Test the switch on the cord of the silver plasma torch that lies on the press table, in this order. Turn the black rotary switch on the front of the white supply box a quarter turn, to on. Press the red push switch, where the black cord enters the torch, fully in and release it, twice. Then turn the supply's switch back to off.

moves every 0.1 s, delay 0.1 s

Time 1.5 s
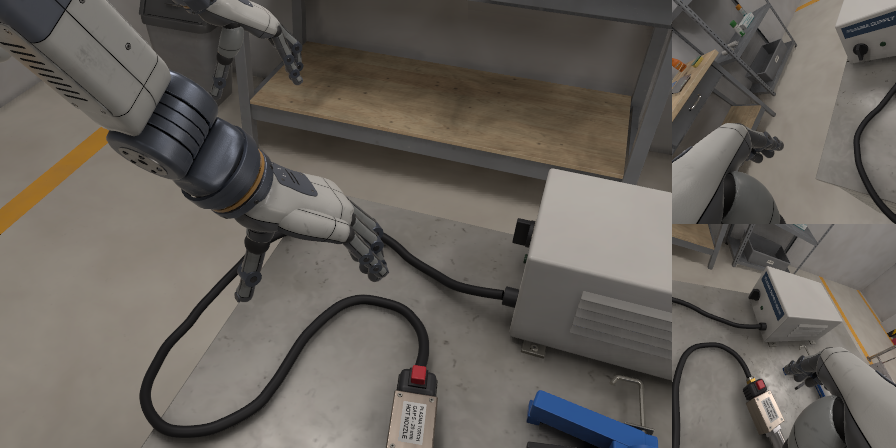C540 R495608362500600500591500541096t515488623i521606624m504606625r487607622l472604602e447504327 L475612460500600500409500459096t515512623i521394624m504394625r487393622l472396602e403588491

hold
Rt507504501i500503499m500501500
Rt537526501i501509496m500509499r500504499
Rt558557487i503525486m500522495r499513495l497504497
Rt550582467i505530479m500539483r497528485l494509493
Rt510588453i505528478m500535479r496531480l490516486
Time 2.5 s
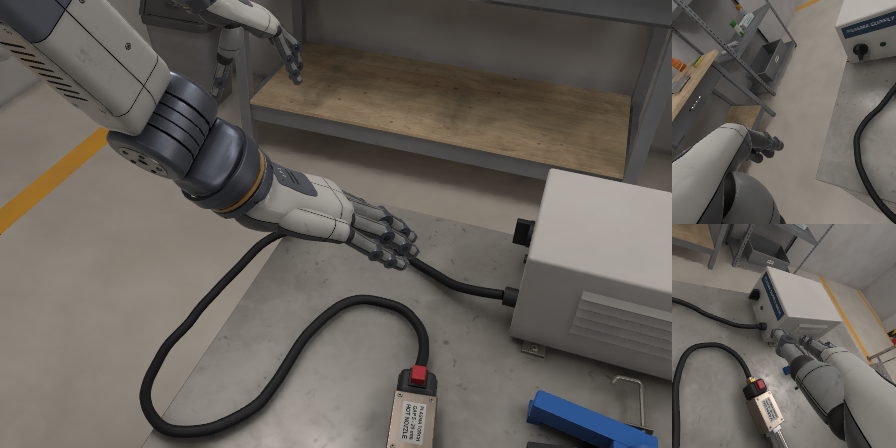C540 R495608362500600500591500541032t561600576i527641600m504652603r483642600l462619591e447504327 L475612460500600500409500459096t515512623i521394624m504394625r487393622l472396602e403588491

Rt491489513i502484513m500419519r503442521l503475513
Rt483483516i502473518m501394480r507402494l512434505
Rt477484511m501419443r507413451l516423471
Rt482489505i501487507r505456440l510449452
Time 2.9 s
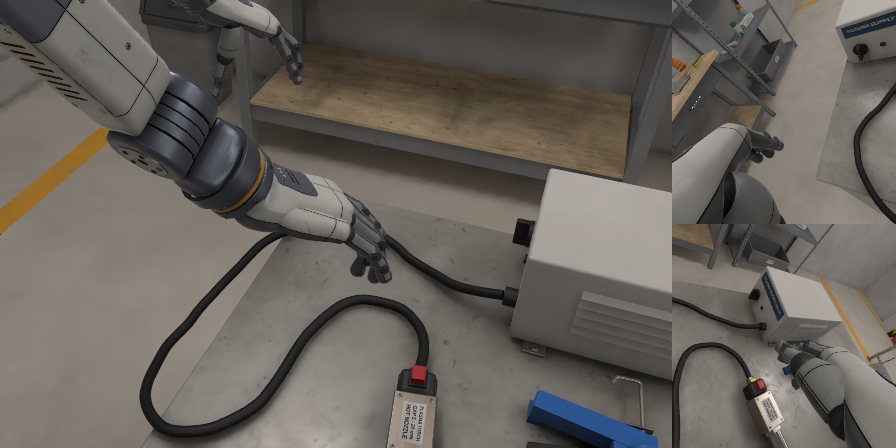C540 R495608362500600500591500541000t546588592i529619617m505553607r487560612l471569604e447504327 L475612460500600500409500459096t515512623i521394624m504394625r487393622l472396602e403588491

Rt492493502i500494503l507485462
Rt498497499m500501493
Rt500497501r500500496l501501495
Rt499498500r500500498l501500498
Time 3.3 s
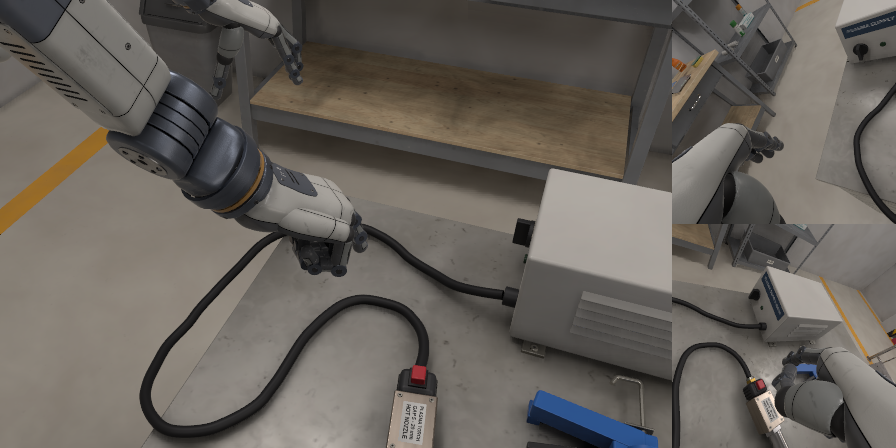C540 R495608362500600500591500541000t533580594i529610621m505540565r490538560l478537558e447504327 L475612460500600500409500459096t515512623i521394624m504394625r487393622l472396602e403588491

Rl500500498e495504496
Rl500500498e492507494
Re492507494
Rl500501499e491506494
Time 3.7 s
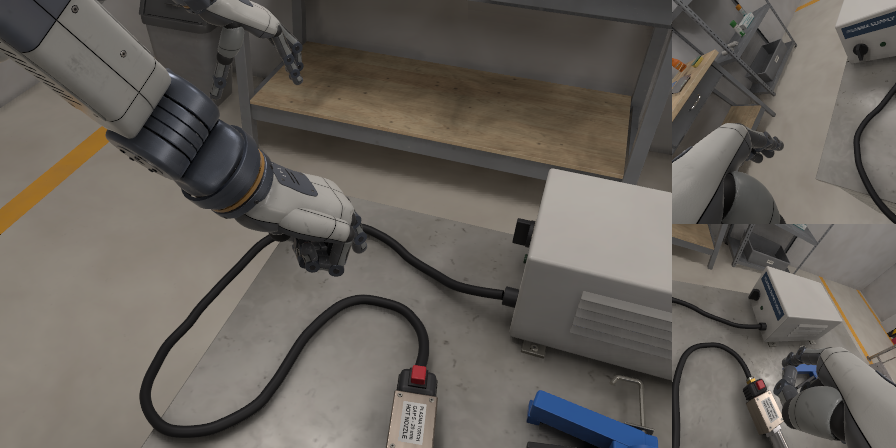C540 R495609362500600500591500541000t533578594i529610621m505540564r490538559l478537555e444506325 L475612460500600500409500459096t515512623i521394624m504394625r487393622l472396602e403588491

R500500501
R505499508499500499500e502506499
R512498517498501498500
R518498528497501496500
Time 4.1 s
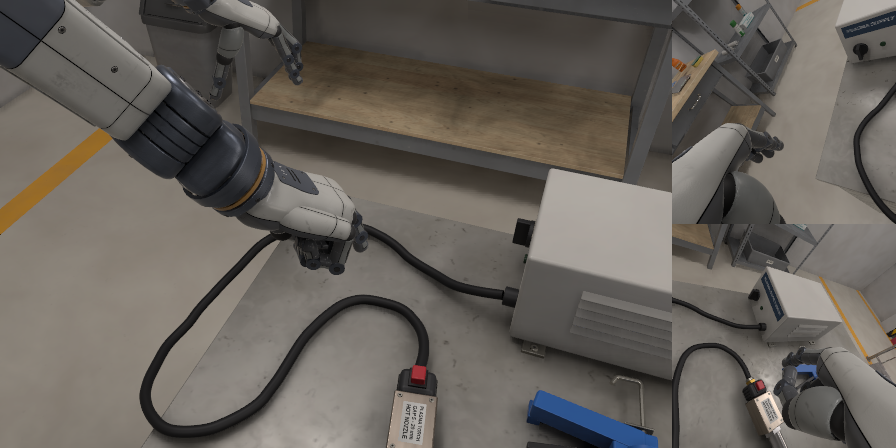C540 R497608364501600500591499540000t532578594i529610621m505540564r490538559l478538554e445509324 L475612460500600500409500459096t515512623i521394624m504394625r487393622l472396602e403588491

R522499537495502494500
R525499541494503493500
R526499540493503492500
R527498540492503490500
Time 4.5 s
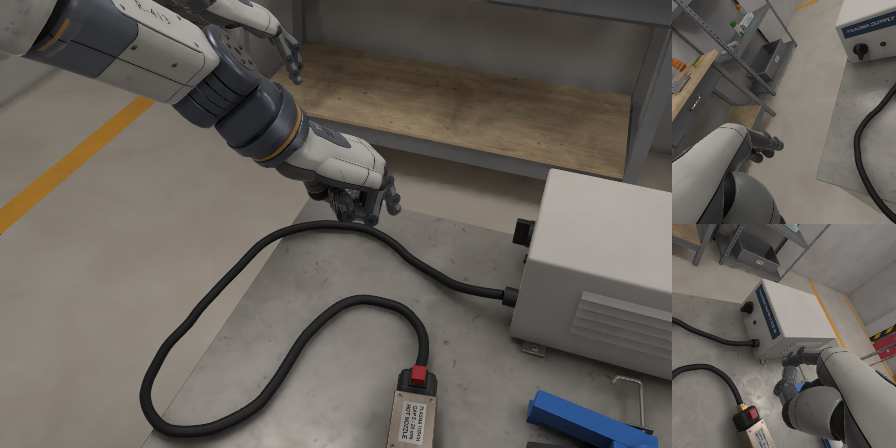C540 R506608378508599493592495538000t532578594i529610621m505540564r490538559l478538554e450521325 L475612460500600500409500459096t515512623i521394624m504394625r487393622l472396602e403588491

R526498541492503490500e513580526
R528499543492504490500e519570540
R531500545491504489500e520562552
R530501546491503489500
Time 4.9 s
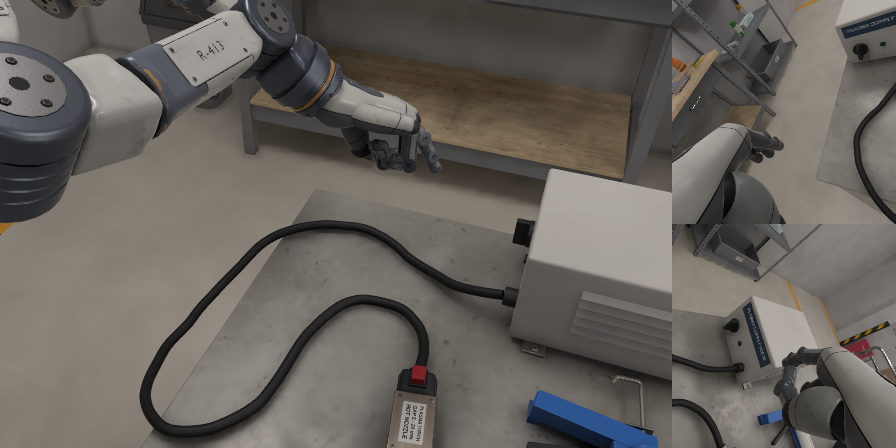C540 R520607398523595479593485534000t532578594i529610621m505540564r490538559l478538554e458562341 L475612460500600500409500459096t515512623i521394624m504394625r487393622l472396602e403588491

R527502546491503489500
R526502546492503489500
R526502546493503491500
R527501544494502492500
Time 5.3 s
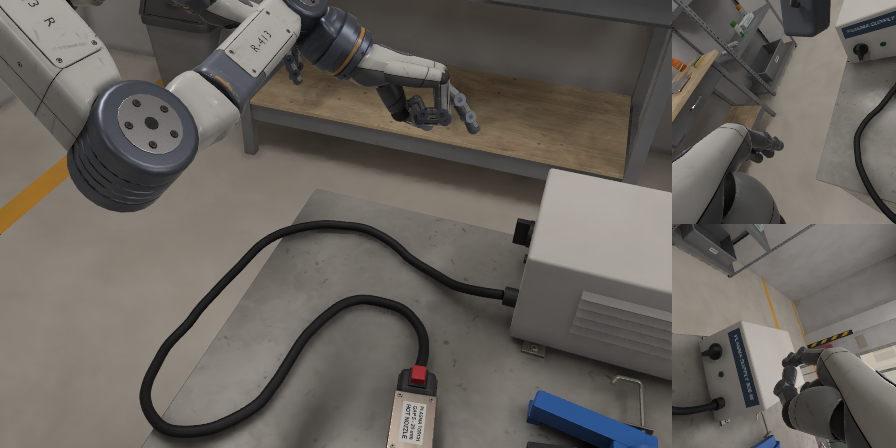C540 R532607417535587466592476531000t532578594i529610621m505540564r490538559l478538554e466573367 L475612460500600501409500459096t515512623i521394624m504394625r487393622l472396602e403588491

R526500539496501494500
R523500533498501496500
R517500525
R510501514
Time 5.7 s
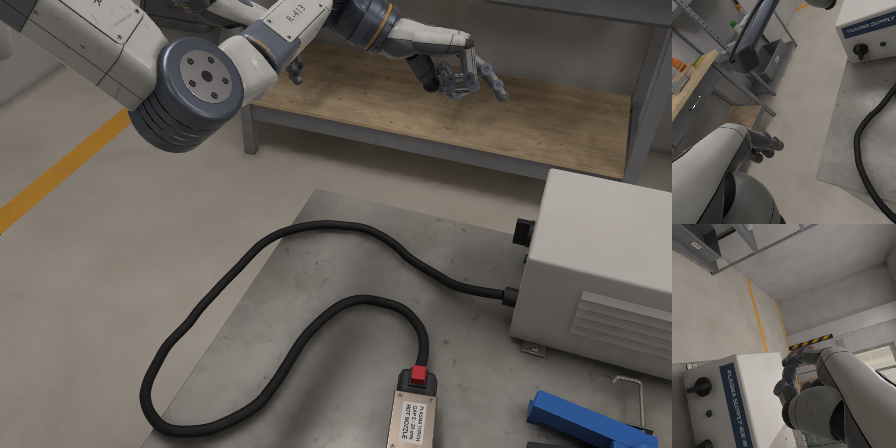C540 R542607432539583460591472531000t532578594i529610621m505540564r490538559l478538554e470573383 L475612460500600501409500459096t515512623i521394624m504394625r487393622l472396602e403588491

R504501505
R501501500
hold
hold
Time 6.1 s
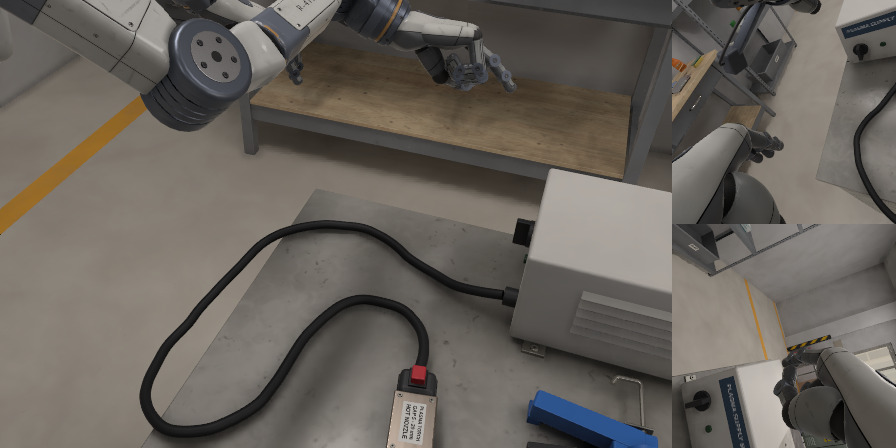C540 R545607436540583460591471531000t532578594i529610621m505540564r490538559l478538554e470572388 L475612460500600500409500459096t515512623i521394624m504394625r487393622l472396602e403588491

hold
hold
R500504500e502502498 L500504500e500504500
R500510500e502509498 L500510500e500511500
R501516499e501517499 L500517500e500517500
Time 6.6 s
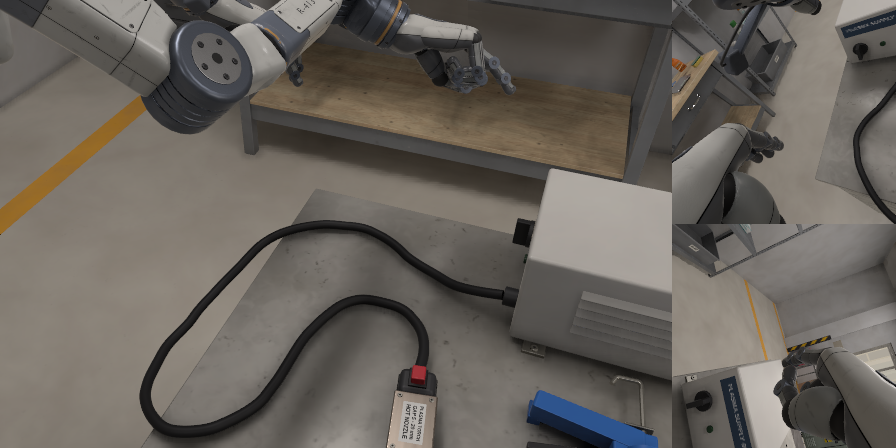C540 R545609436540583460591471531000t532578594i529610621m505540564r490538559l478538554e471573387 L475614460500600500409500459096t515512623i521394624m504394625r487393622l472396602e402590491

R500521500e500520500 L500521500e499520500
R500527500e499522500 L500526500e498521500
R500525500e499522501 L500525500e498521500
R500521500e499521500 L500521500e499520500
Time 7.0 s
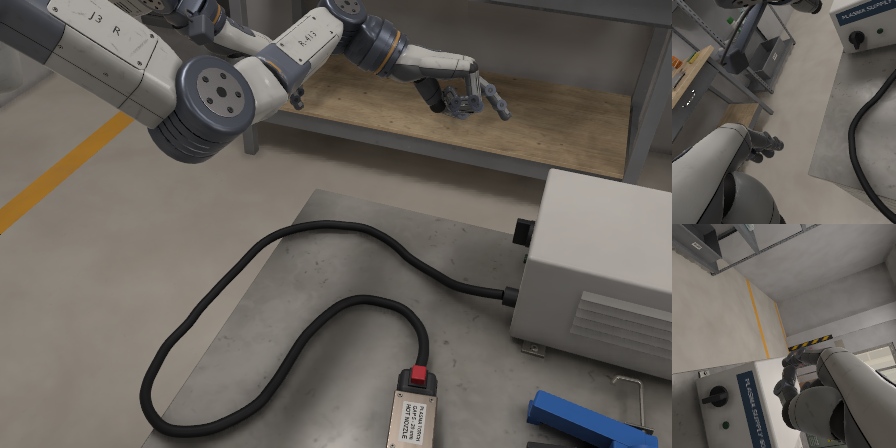C540 R545620436540583460591471531000t532578594i529610621m505540564r490538559l478538554e471583387 L475624460500600500409500459096t515512623i521394624m504394625r487393622l472396602e402599491

R500519500e500520500 L500519500e500520500
R500519500e500519499 L500518500e501520500
R500519500e500520499 L500519500e501520500
R500519500e500520500 L500520500e500520500
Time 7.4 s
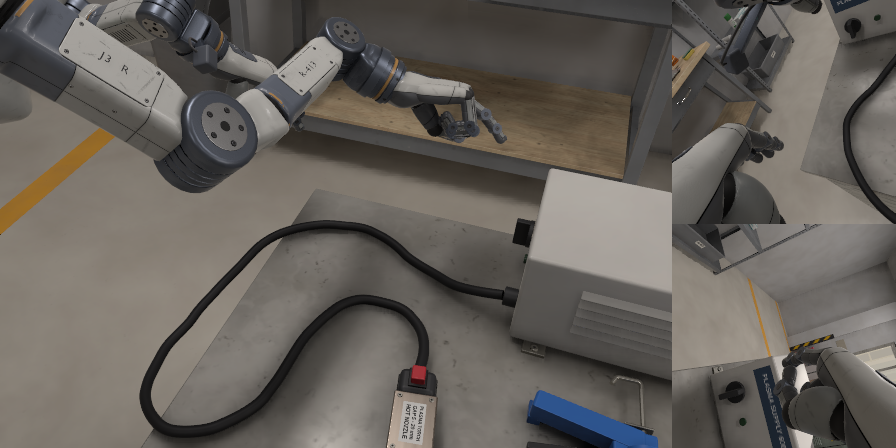C540 R545628436540583460591471531000t532578594i529610621m505540564r490538559l478538554e471592387 L475633460500600500409500459096t515512623i521394624m504394625r487393622l472396602e402608491

R500520500e500520500 L500520500e500520500
R500521500e500520500 L500520500e500520500
R500520500e500520500 L500519500e500520500
R500520500e500520500 L500520500e500520500
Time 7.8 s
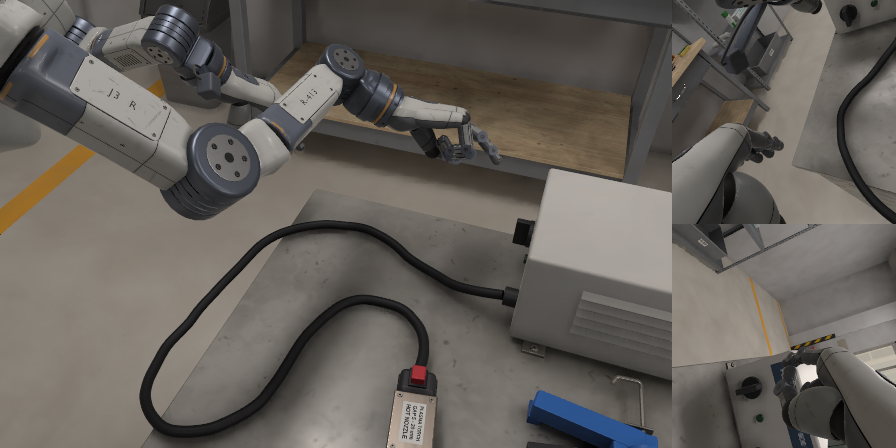C540 R545636436540583460591471531000t532578594i529610621m505540564r490538559l478538554e470598388 L475641460500600500409500459096t515512623i521394624m504394625r487393622l472396602e402614491

R500519500e500520500 L500520500e500520500
R500516500e501519499 L500517500e502519500
R500511500e502516499 L500511500e503517500
hold
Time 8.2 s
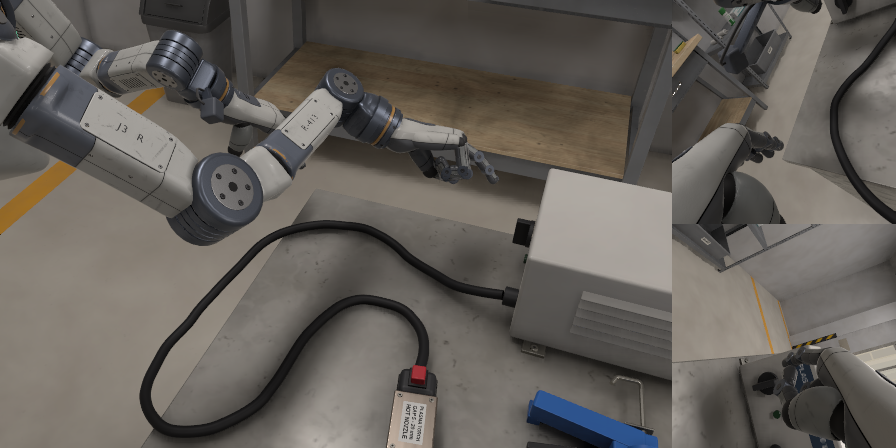C540 R545645436540583460591471531000t532578594i529610621m505540564r490538559l478538554e471609387 L475649460500600500409500459096t515512623i521394624m504394625r487393622l472396602e402625491

hold
hold
hold
hold
R504505498
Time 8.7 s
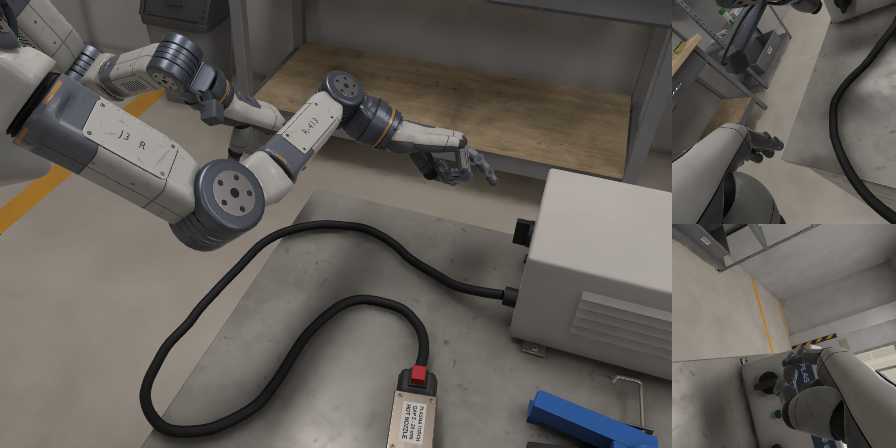C540 R545644436540583460591471531000t532578594i529610621m505540564r490538559l478538554e471609387 L475649460500600500409500459096t515512623i521394624m504394625r487393622l472396602e403625491

R508510496
R513513494
R516515492
R517515491
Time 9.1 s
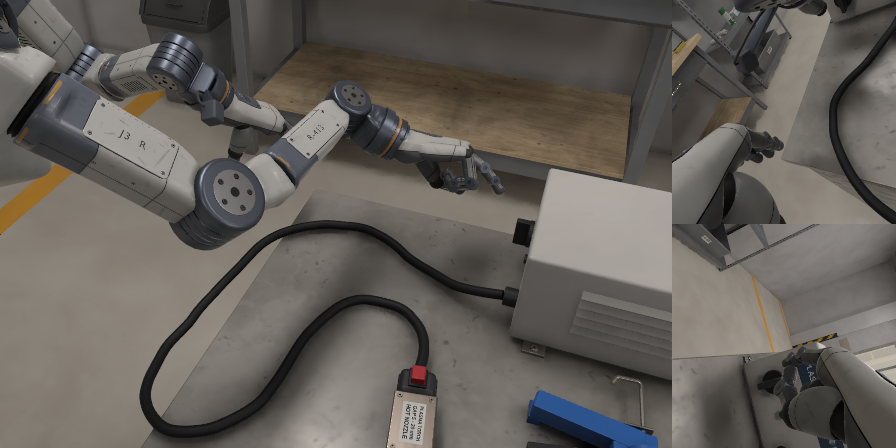C540 R549649434540583460591471531000t532578594i529610621m505540564r490538559l478538554e471608388 L475649460500600500409500459096t515512623i521394624m504394625r487393622l472396602e403625491

R515514492
R511511493
R508508494
R503505492
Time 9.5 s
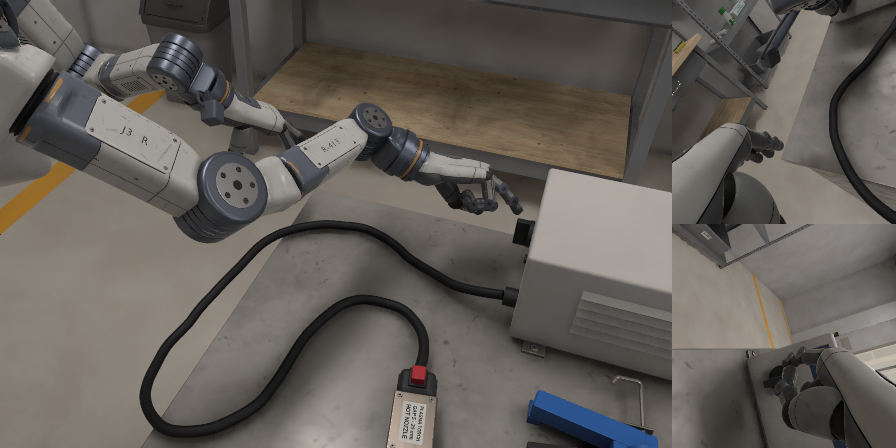C540 R554654431540583460591471531000t532578594i529610621m505540564r490538559l478538554e472608390 L475649460500600500409500459096t515512623i521394624m504394625r487393622l472396602e403625491

R499501491
R497499489
R496498489
R496499489
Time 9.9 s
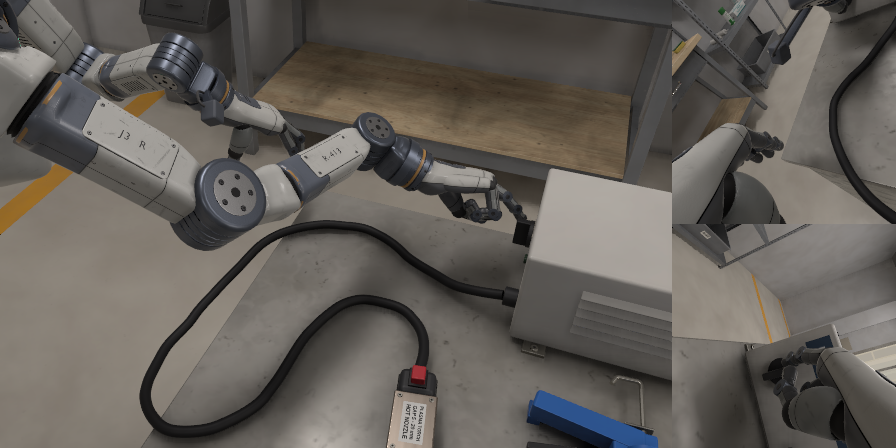C540 R554655427540583461590471531000t532578594i531613620m505540564r490538559l478538554e471609385 L475649460500600500409500459096t515512623i521394624m504394625r487393622l472396602e403625491

R497499488
R496501488
R497504488
R497508491i495493503
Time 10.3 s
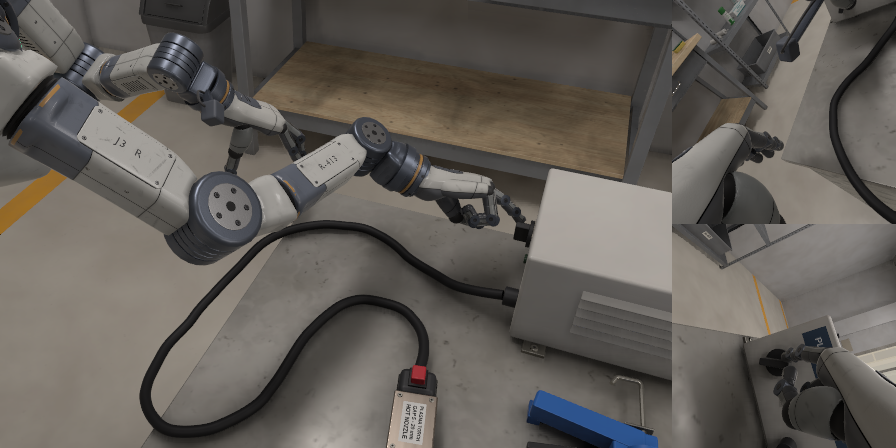C540 R553655423540583461590471532000t532578594i532615619m505540564r490538559l478538554e470610381 L475649460500600500409500459096t515512623i521394624m504394625r487393622l472396602e403625491

R498510494i494492503
R499508496
Ri496491503
Ri499492503
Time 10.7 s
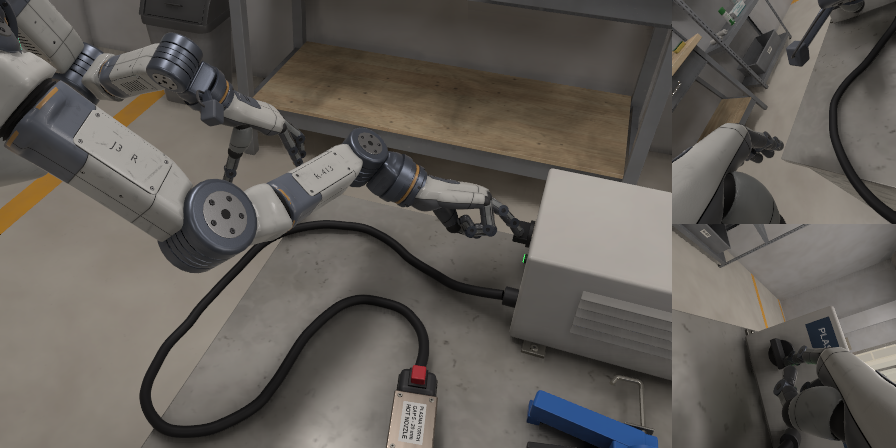C540 R553657422541582461590470531000t532578594i527612620m505540564r490538559l478538554e469610380 L475649460500600500409500459096t515512623i521394624m504394625r487393622l472396602e403625491

hold
R499502499i500493503
R498498499
R496493500i501493502
R490486503
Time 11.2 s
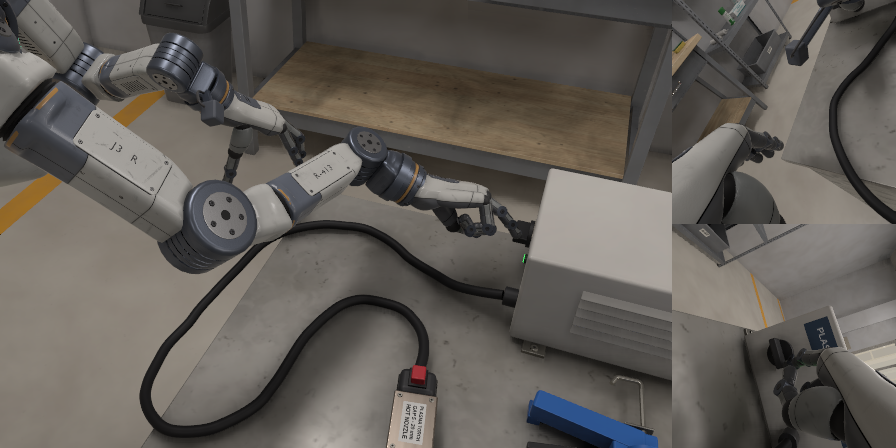C540 R552656422540583460591471531000t532578594i526605623m505540564r490538559l478538554e469610380 L475649460500600500409500459096t515512623i521394624m504394625r487393622l472396602e403625491

R484480504501501500500i502501499
R477478497504504502500i502506498e498499484
R471478488506507504500i502506498e496499478
R470484477508510504500i501504499e492501473
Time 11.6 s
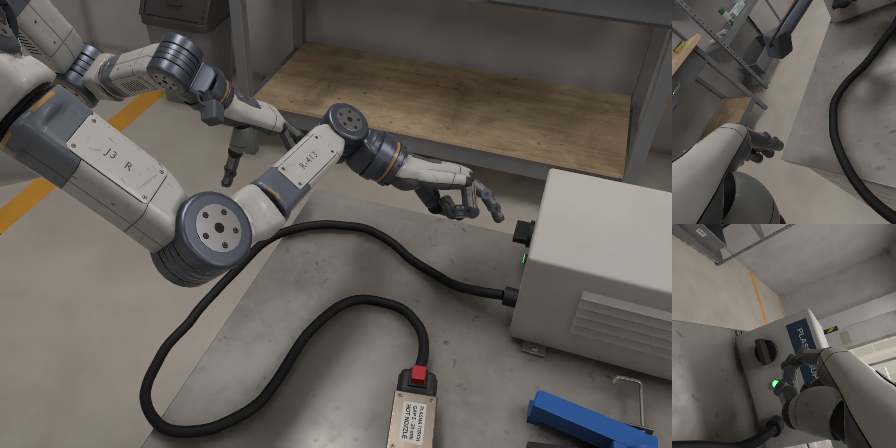C540 R544648421537585462592471526000t532578594i528607622m505540564r490538559l478538554e469610375 L475649460500600500409500459096t515512623i521394624m504394625r487393622l472396602e403625491

R472492469510512505500
R475496466511513506500
R479497466511513506500
R481497466511513506500
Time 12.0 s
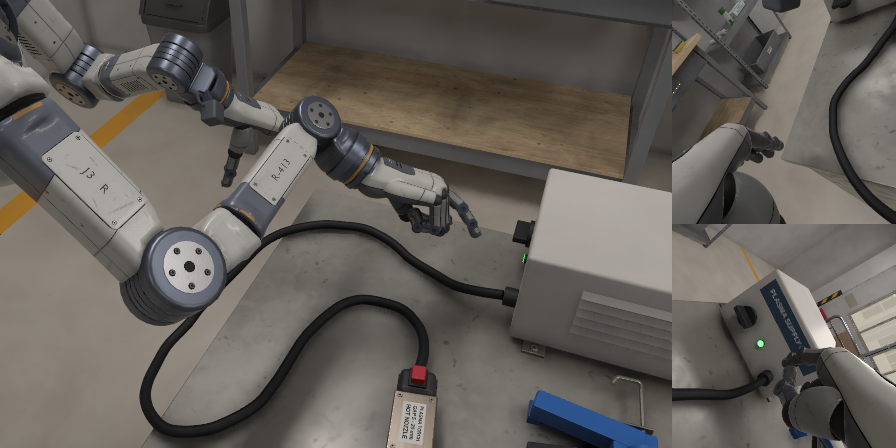C540 R531644409525592471597475506000t532578594i529610621m505540564r490538559l478538554e464611363 L475649460500600500409500459096t515512623i521394624m504394625r487393622l472396602e403625491

R482497467511513506500
R483497467511513506500
R483497466511513506500
R481495463511512505500e483483466
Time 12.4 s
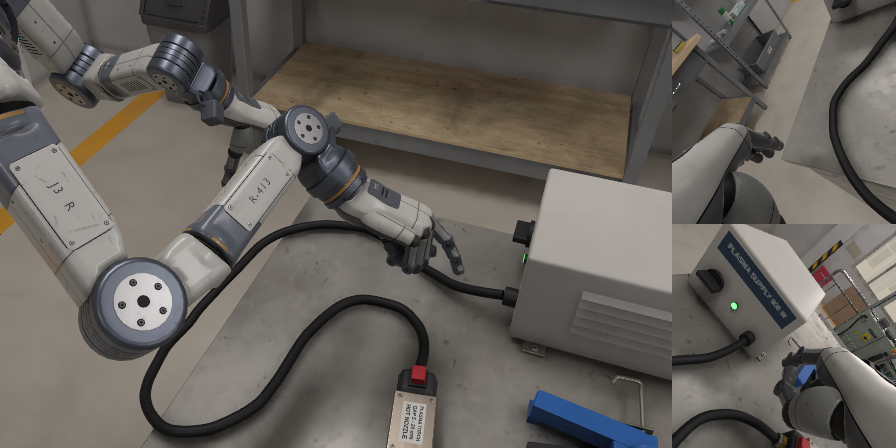C540 R522643393511598486597486481000t532578594i529610621m505540564r490538559l478538554e456608347 L475649460500600500409500459096t515512623i521394624m504394625r487393622l472396602e403625491

R480494460510511505500
R482497463508510504500
R484500468506508503500
R488505476503504502500
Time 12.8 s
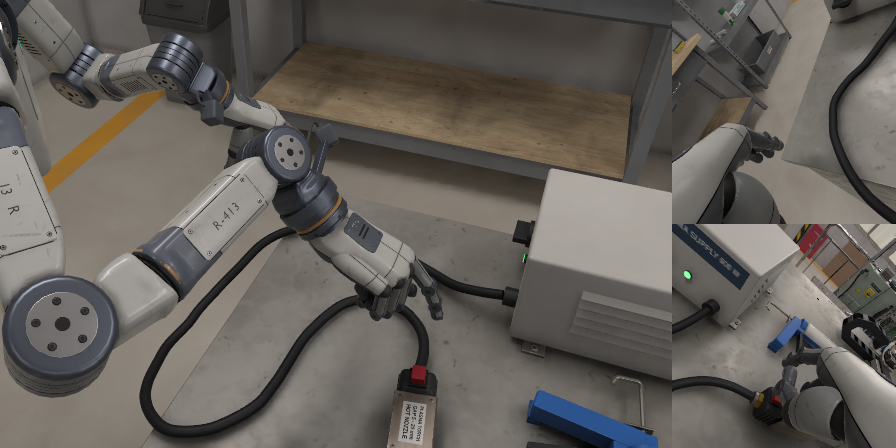C540 R513642377505600497594495465000t532578594i529610621m505540564r490538559l478538554e447598332 L475649460500600500409500459096t515512623i521394624m504394625r487393622l472396602e403625491

R491508483
R495506491
hold
hold
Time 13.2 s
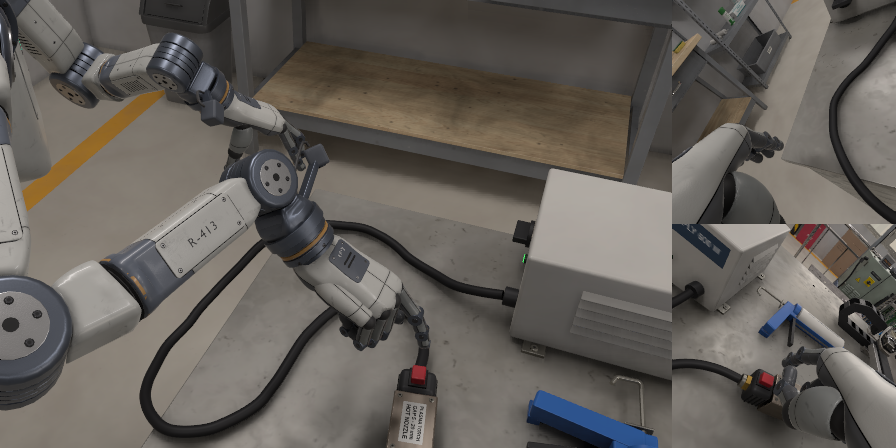C540 R511644373504600498593496464000t532578594i529610621m505540564r490538559l478538554e443594328 L475649460500600500409500459096t515512623i521394624m504394625r487393622l472396602e403625491

hold
R500507499
R500514498
R499518498
R499518499
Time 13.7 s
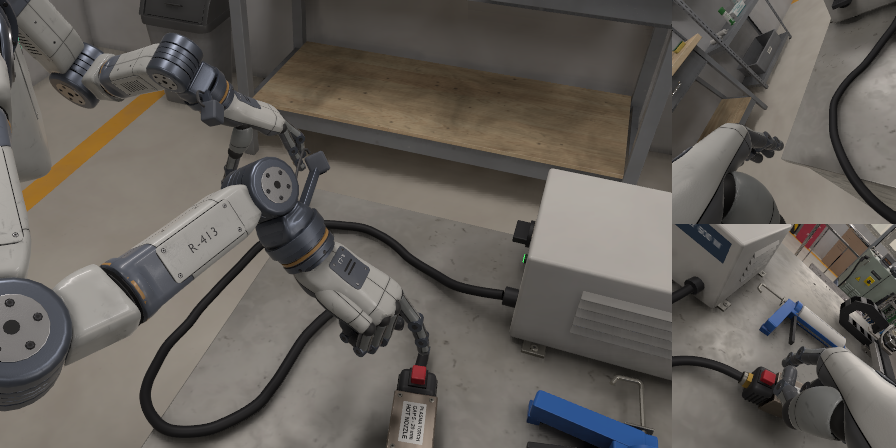C540 R511647372504600498593496464000t532578594i529610621m505540564r490538559l478538554e443595329 L475649460500600500409500459096t515512623i521394624m504394625r487393622l472396602e403625491

R500517500
R500514499
R500512499
R500511500
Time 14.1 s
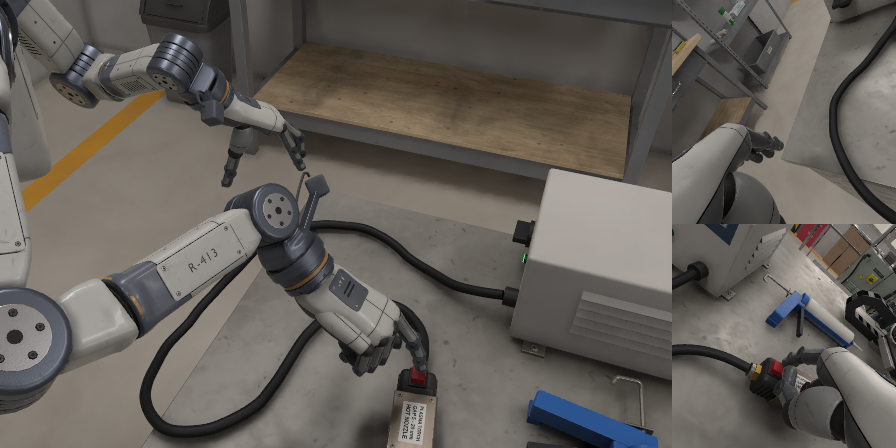C540 R511654372504600498593496464000t532578594i529610621m505540564r490538559l478538554e441599330 L475649460500600500409500459096t515512623i521394624m504394625r487393622l472396602e403625491

R500509501
R500508500
hold
hold
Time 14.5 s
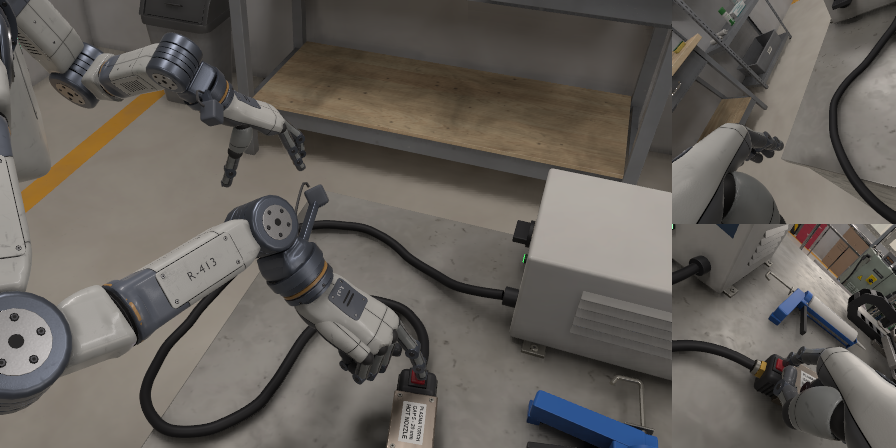C540 R511657372505600498593495464000t532578594i528610621m505540564r490538559l478538554e440601331 L475649460500600500409500459096t515512623i521394624m504394625r487393622l472396602e403625491

R499505500
hold
R499504499
R499498499
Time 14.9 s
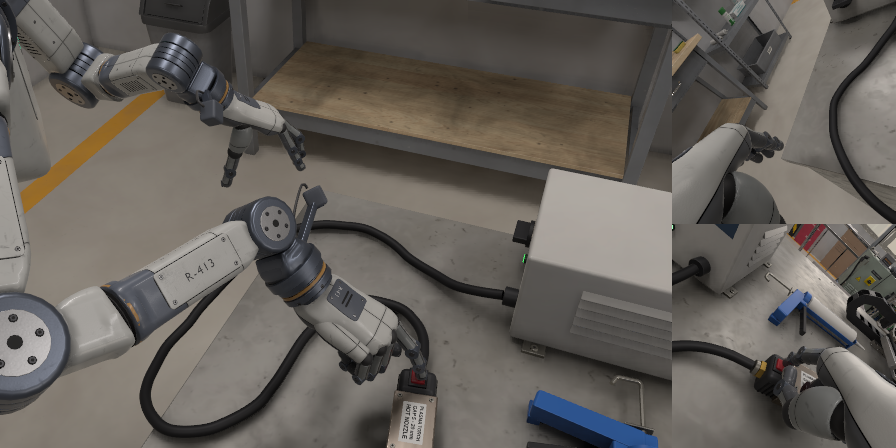C540 R511657372506600498593494464000t532578594i528611621m505540564r490538559l478538554e440601331 L475649460500600500409500459096t515512623i521394624m504394625r487393622l472396602e403625491

R499492499i501499501e505491496
R500489499i501498501
R501490500
R501494501i500499500
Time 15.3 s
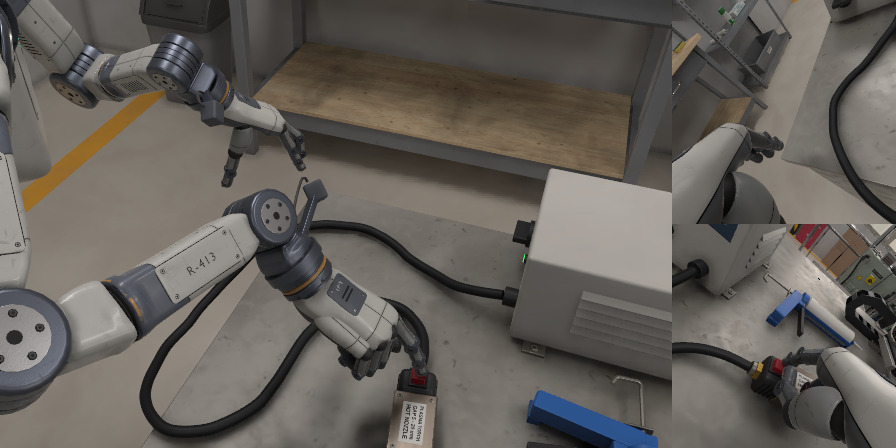C540 R511654372504600498593495464000t532578594i529609622m505540564r490538559l478538554e441598330 L475649460500600500409500459096t515512623i521394624m504394625r487393622l472396602e403625491

R501499500i499501499
R501505500
R500511500
R499513501
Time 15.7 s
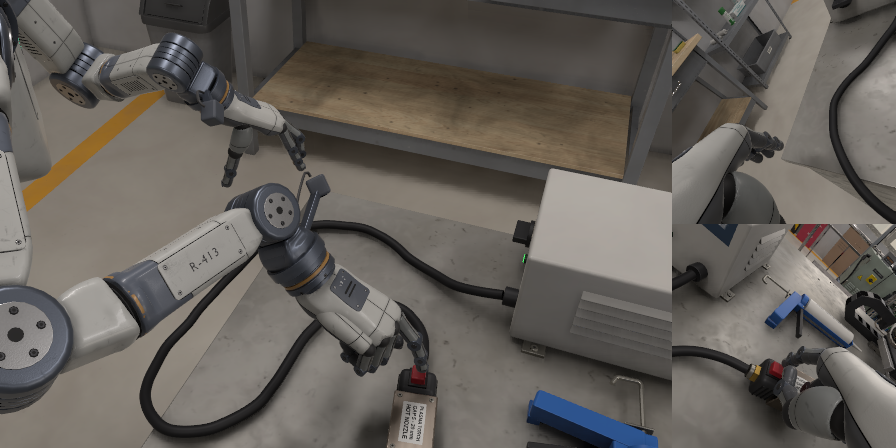C540 R511654372504600498593496464000t532578594i529610621m505540564r490538559l478538554e441599330 L475649460500600500409500459096t515512623i521394624m504394625r487393622l472396602e403625491

R499511501
R499508500
Ri501498501
hold
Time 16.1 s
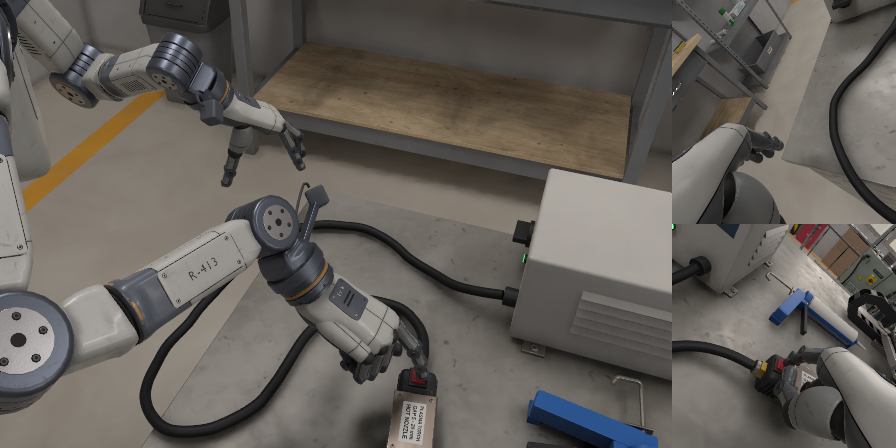C540 R511657372505600498593494464000t532578594i528611620m505540564r490538559l478538554e440600331 L475649460500600500409500459096t515512623i521394624m504394625r487393622l472396602e403625491

hold
R500494500
R500482500i501498502
R501471504499499501500
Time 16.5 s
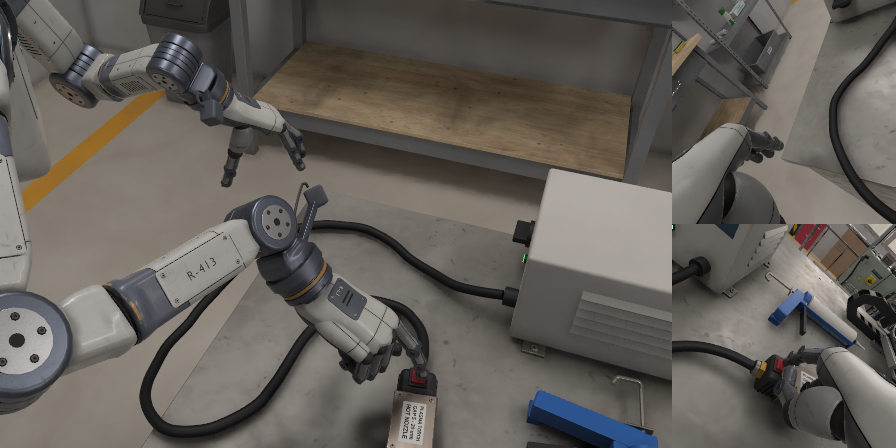C540 R511655372505600498593495464000t532578594i529610621m505540564r490538559l478538554e441599330 L475649460500600500409500459096t515512623i521394624m504394625r487393622l472396602e403625491

R504465511497497500500i500499500
R510473523495494499500i500501499
R516486533493492497500i500501499
R519497539491490496500
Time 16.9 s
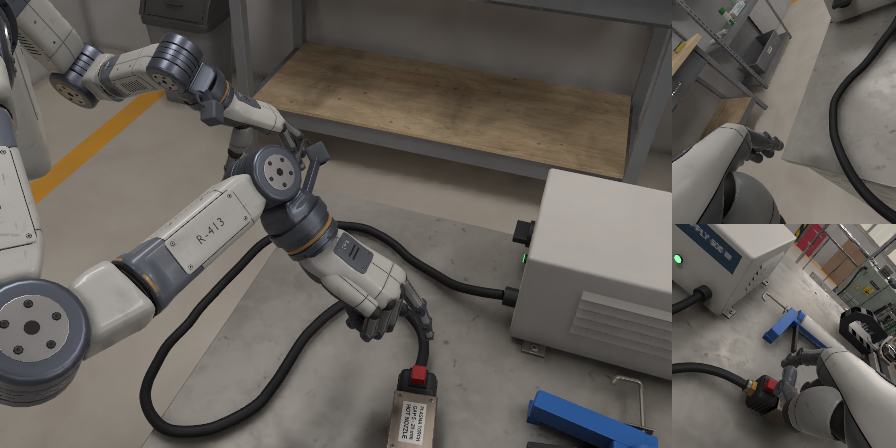C540 R514643379506600492595492471000t532578594i529610622m505540564r490538559l478538554e449601336 L475649460500600500409500459096t515512623i521394624m504394625r487393622l472396602e403625491

R520503540490488495500
R520503540489488495500
R521502540489487494500
R521501540489487494500
